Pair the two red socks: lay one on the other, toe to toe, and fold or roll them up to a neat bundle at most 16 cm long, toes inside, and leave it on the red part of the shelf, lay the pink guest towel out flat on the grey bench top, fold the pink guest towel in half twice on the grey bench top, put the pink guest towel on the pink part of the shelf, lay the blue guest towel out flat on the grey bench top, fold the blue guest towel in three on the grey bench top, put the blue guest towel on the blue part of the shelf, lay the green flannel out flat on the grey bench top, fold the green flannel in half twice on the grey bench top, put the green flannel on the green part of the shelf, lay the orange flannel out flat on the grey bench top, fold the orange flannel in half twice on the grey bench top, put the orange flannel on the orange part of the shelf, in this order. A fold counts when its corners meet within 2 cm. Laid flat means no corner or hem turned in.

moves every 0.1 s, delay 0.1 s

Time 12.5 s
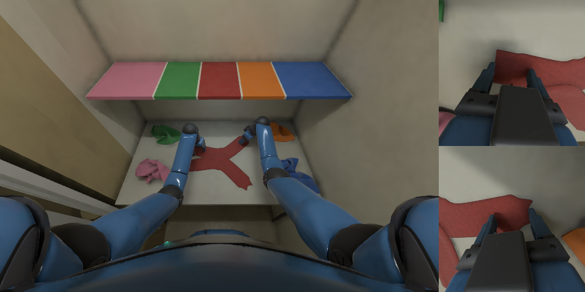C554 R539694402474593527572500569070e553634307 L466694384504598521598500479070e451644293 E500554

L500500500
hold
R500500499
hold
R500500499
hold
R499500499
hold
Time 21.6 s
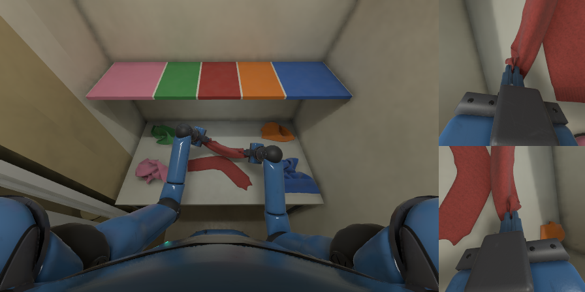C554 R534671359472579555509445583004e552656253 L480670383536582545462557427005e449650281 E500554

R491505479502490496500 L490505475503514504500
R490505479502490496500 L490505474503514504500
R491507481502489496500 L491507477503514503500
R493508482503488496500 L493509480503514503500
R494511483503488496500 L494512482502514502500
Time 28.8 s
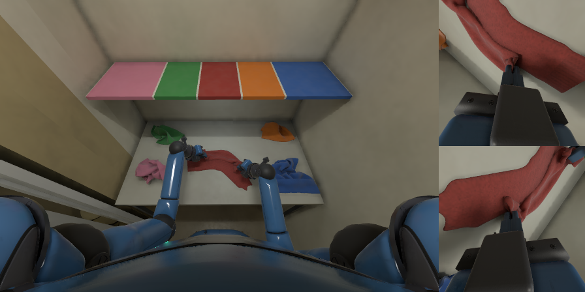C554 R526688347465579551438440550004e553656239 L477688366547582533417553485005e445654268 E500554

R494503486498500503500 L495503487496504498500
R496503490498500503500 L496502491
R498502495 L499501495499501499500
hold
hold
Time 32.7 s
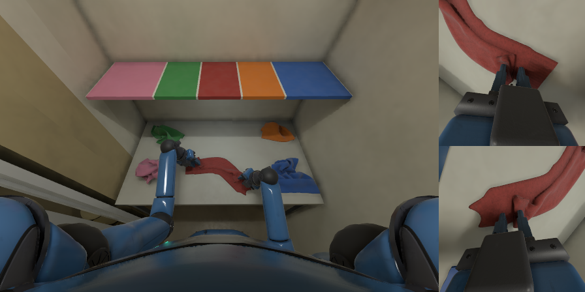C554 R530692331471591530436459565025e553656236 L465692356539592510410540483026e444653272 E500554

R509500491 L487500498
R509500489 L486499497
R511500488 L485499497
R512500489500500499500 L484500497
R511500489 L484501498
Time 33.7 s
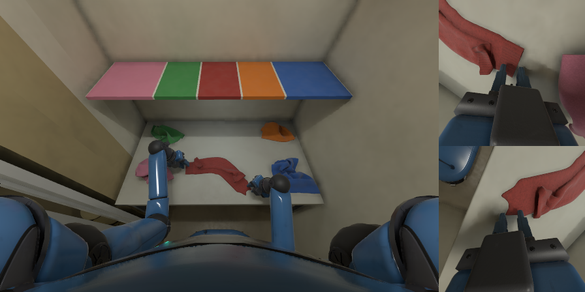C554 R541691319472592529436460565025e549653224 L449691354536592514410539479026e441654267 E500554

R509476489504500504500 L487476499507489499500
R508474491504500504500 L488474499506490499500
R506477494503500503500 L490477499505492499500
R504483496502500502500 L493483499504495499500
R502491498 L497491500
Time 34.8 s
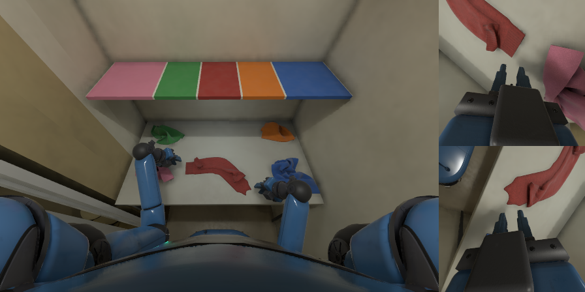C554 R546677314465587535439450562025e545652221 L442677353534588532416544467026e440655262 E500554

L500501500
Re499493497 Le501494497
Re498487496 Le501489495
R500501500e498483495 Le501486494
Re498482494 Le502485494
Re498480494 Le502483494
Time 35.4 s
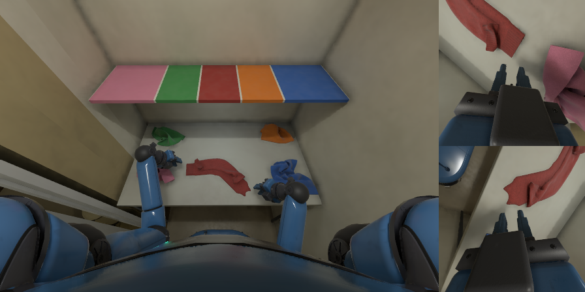C554 R546683315465587535439450562025e544652220 L442683353534589532416544467026e441655260 E500554

Re498479495 Le502482494
Re498478496 Le501481494
Re498478496 Le501480495
Re498479497 Le501481495
Re499480497 Le501482496
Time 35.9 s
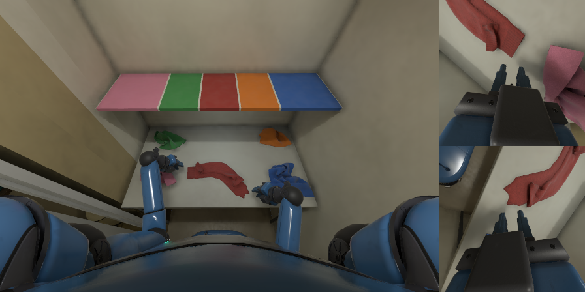C554 R546694315465587535439450562025e543651218 L442694353534589532416544467026e442656258 E500554

Re499482498 L500499500e501483497
R500499500e499485499 Le501486498
Re499488499 Le501489498
hold
R500499500e499495499 L500499500e500495499
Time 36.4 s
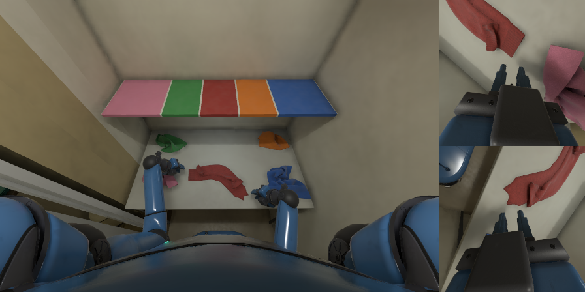C554 R546701315465587535439450562025e543651217 L442701353534588532416544467026e442656257 E500554

hold
hold
hold
hold
R494499503499501499504 L506499501499500502504
R488500507496502497513 L513500502498500505513
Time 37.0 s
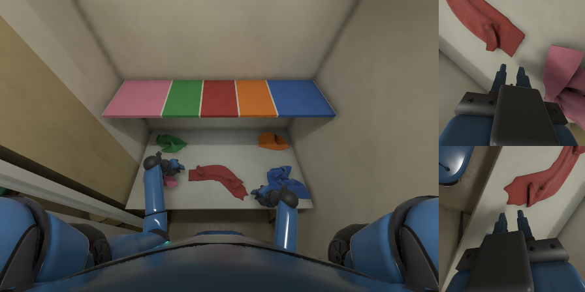C554 R545702315465587535439451562025e544651217 L442702353533589532416543467026e442656257 E500554

R483501511494502496500 L519501503496501507500
R480501514493503495523 L524502503495501509515
R478502516491504494500 L527503504494501510500
R478502517490504493522 L527504504494501510510
R480504517491504493500 L524504505493501511500
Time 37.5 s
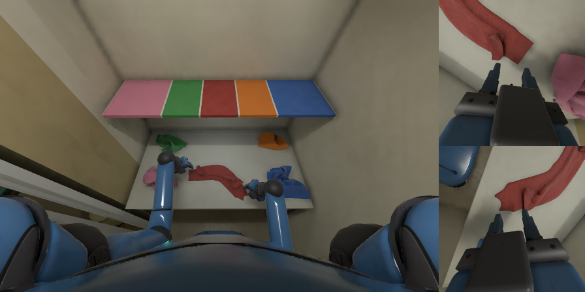C554 R535702322476594525439466571055e553655230 L454703355519595524410527465055e444655262 E500554

R482505515491504493500 L521504506493501511500
R485507514490504493500 L519506506492501508500
R488508514491503492500 L518509505491501506500
R490511513491502492500 L515511505491501504500
R492513511492502493505 L513512505492500503504
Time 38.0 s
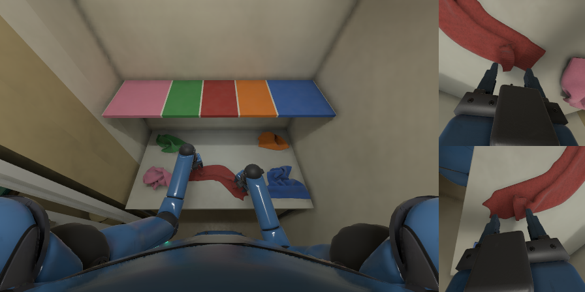C554 R527706330492599509441488580058e551656250 L465707358503600509407506464059e449652275 E500554

R495512508494501494500 L509512504493500502500
R497509505496501496500 L506509503495500502500
R498504502498501498500 L503505501
R499501500499500499505 L501501500500500500497
R500499499500499500497
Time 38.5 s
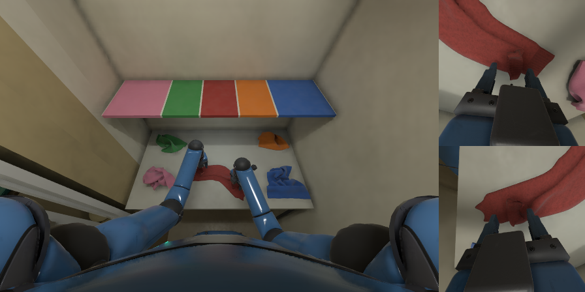C554 R524712333500600500442500582063e549656257 L469712359500600500407499464063e452649281 E500554

hold
R500500500
hold
hold
hold
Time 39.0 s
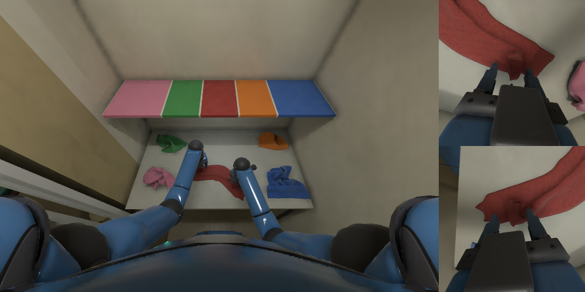C554 R524712333500600500441500581060e549656257 L469712359500600500407500464060e452649281 E500554

hold
R500503500 L500503499
R500507500 L500508499
R500511500 L501512500
R500513500 L501512500
R500511500 L500511500
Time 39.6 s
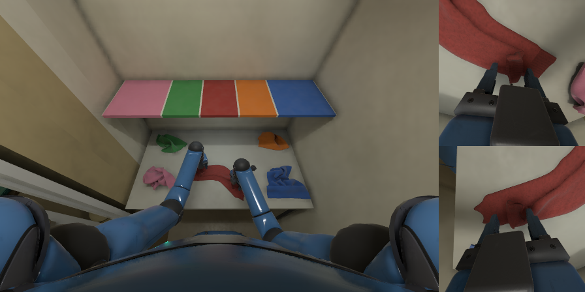C554 R524715333500600500441500581060e549656257 L469716359500600500407500464060e452649282 E500554

R500508500 L500508500
R501504498 L499504500
R502502497 L497500499
R504500495 L494499497
R505499493500500500503 L492499496
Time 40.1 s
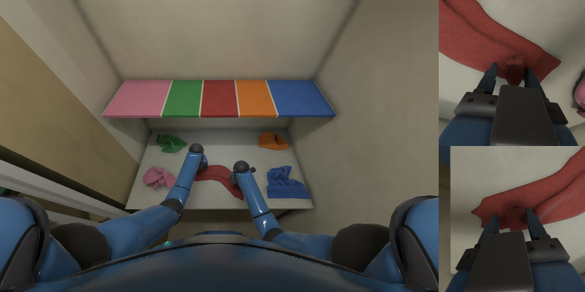C554 R525718333500600500441500581060e549656256 L468719359500600500407500464060e451649281 E500554

R505499492 L491499496
R504499492500500500493 L491499496500500500493
R503498493 L493498497
R503498495500500500485 L494497497500500500488
R504498496 L495497498
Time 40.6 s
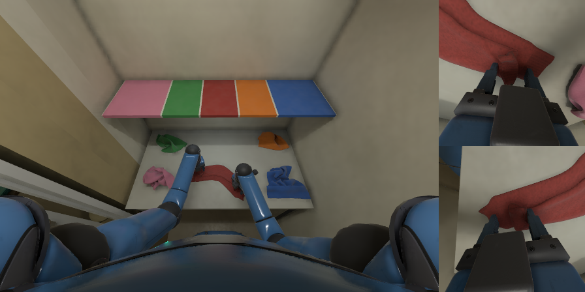C554 R527718329500600500441500581063e551656252 L464718357500600500407500464060e450651279 E500554

R504497496500500500482 L496497499500500500485
R502496497 L497497499
R501497497 L498497498
R501499498 L499498499
hold
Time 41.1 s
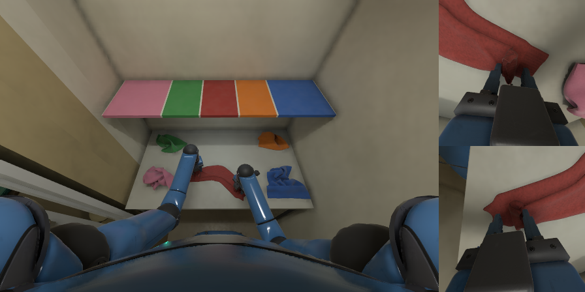C554 R529716327500600500441500581045e551656250 L462717356500600500407500464045e449651278 E500554

hold
hold
hold
hold
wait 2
R501499499 L498500499500500500497
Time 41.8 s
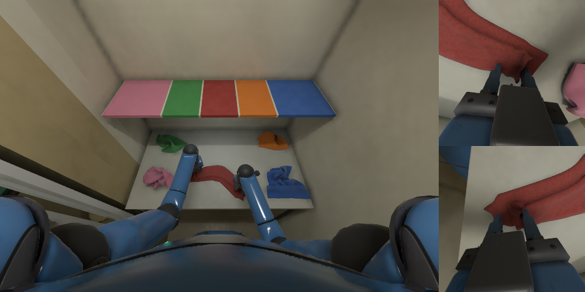C554 R529716327500600500441500581045e551656250 L462717356500600500407500464045e449651278 E500554

R502498498500500500503 L497500499
R502498497 L497501499
R502498497 L497501498
R502498497 L497500498500500500497
R503498497500500500497 L497500498
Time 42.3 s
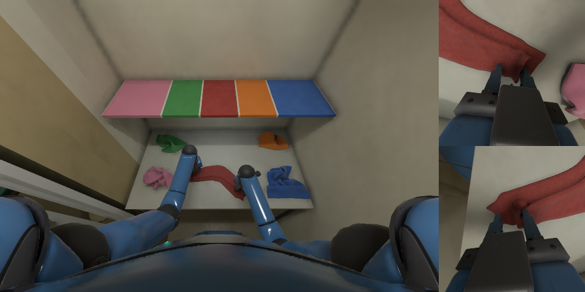C554 R530716326500600500441500581048e552656249 L460717356500600500407500464039e449651277 E500554

R503498497500500500497 L496500498500500500497
R502497497 L496500498
R502497497 L496500498500500500497
R502498496 L496500498
R502498496 L497500498500500500497
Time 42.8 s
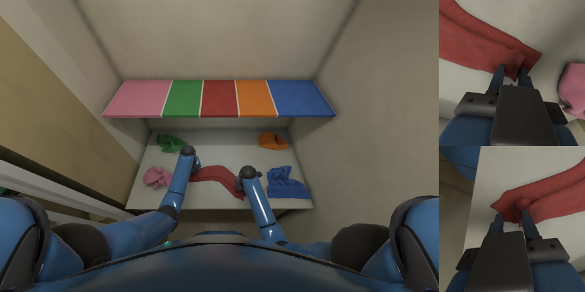C554 R531714324500600500441500581045e552656247 L458717355500600500407500464033e448652276 E500554

R502498497500500500497 L498500499
L499500499500500500497
L499500500
L500500500500500500497
hold
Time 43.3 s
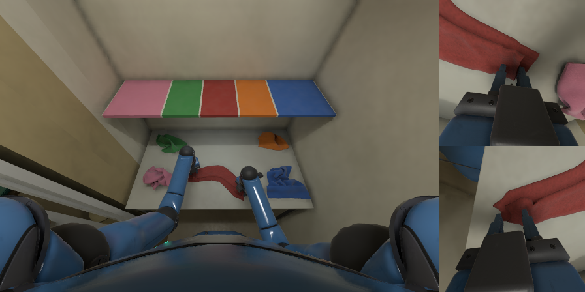C554 R532714323500600500441500581042e552656246 L458717354500600500407500464024e448652275 E500554

L500499500500500500497
hold
L500500500500500500497
R501499500500500500503 L500500500
L500500500500500500497
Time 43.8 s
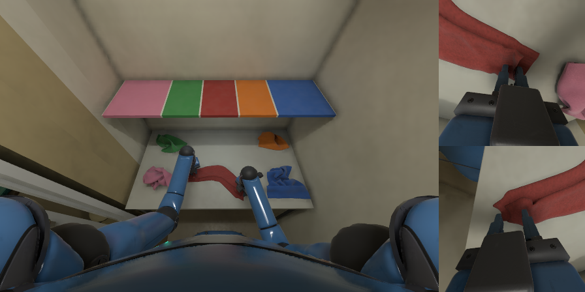C554 R532714323500600500441500581042e552656246 L458717355500600500407500464018e448652275 E500554

R500500500
R500500500500500500497 L500499500500500500497
hold
L500500500500500500497
hold
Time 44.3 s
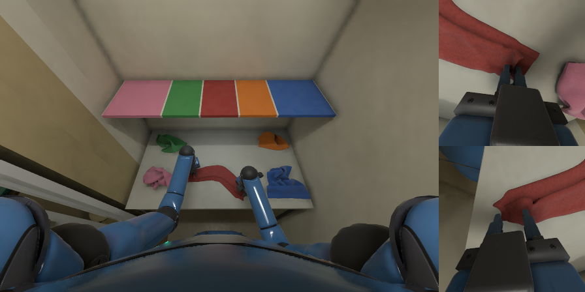C554 R532714323500600500441500581045e552656246 L458717355500600500407500464008e448652276 E500554

L500500500500500500497
R500500499500500500497
hold
hold
L500497498501500498500
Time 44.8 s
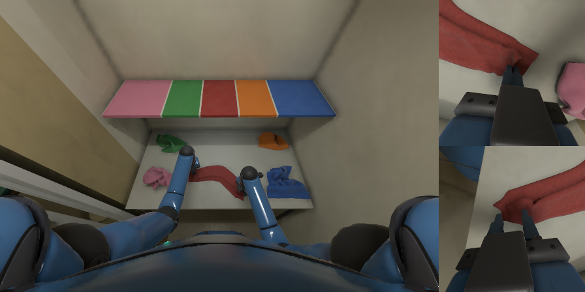C554 R532714323500600500441500581041e552656246 L458717355500600500407500464003e448652276 E500554

L500495497502501496500
R499500500500500500503 L499495497503501494500
L498495497504501492500
L497496496505502490500
L497497496505502489500
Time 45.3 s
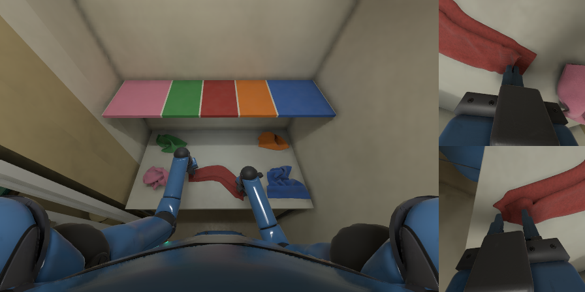C554 R532714323500600500441500581041e552656246 L457715353513599506407514467003e445654270 E500554

R500499500500500500503 L497499495505501491500
R501499500500500500496 L497501496505500493500
L496504497504500494500
R500500500 L496505498504500495500
L496505498504500496500
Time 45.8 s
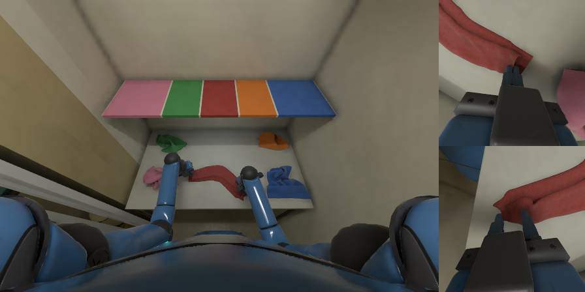C554 R532714323500600500441500581040e552656246 L455716351527595514410530469003e443655263 E500554

L496504498503500497506
L498502499501500498500
hold
L500500500
hold
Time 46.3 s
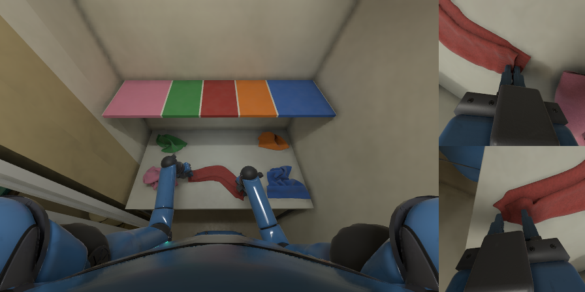C554 R532714323500600500441500581040e552656246 L454717351530594516411533470008e443655262 E500554

hold
L499499500500500500513
L498499500
R500499500500500500503 L496498500500500500506
R500497499503499501500 L493497500500499500500
R501494499506498502507 L489496499500497500500
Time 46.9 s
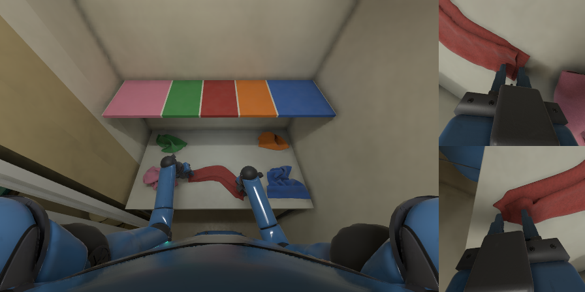C554 R532713323499600501441499581040e553656245 L453716351530594516411533470027e443655262 E500554

R502488497508497502500 L486495498500495500500
R502483496509496503504 L484493497500494500506
R502485495508496504500 L489491498499493500500
R503490497506497505500 L494491499498491501505
R505494498503497507500 L498490501498488501500
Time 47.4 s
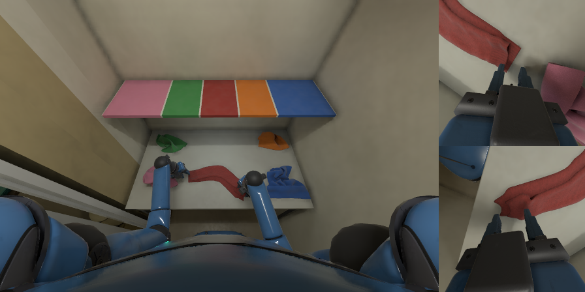C554 R533707322493599515437484576051e555655235 L446713350528594519415533460038e442655260 E500554

R506496499502497508505 L500490501497486501506
R507496499501498508500 L502490501497486501500
R508497499501498507500 L502490501497486501504
R508497499501498507500 L501490501497486501500
R507498498500498507504 L501490502497487501500
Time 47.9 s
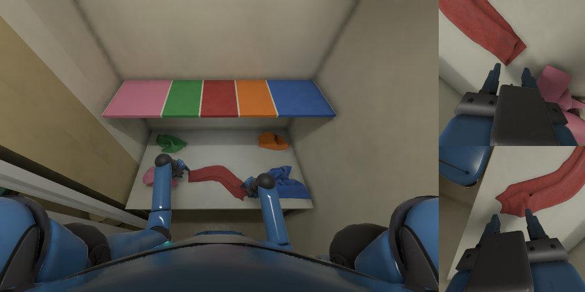C554 R536705321478596517437473572056e552655231 L446707350521596520427529437048e443655259 E500554

R506499499500498505500 L502492502497490501500
R505499500501499504500 L502494502498493500500
hold
L500499500500499500506
hold
